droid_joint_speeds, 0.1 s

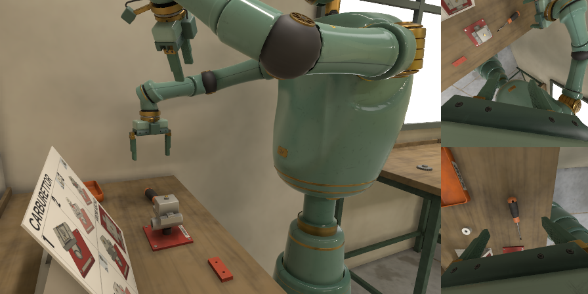R joints 71 40 -79 81 106 -102 -38, 511 -258 169, 0 0 -100, -94 -33 0, 110. L joints 86 24 -55 81 158 -130 -98, 445 64 459, -29 -50 -82, -41 -71 58, 60. Torso joints 481. Base. Camera 549 777 444, -26 -94 -23, -97 26 3

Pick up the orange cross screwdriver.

[-0.02, 0.04, 0.08, 0.11, -0.02, -0.07, 0.08, 0.00, 0.00, 0.04, 0.01, 0.11, -0.02, 0.04, 0.03, 0.46, -0.085, 0.000, 0.000, 0.00]
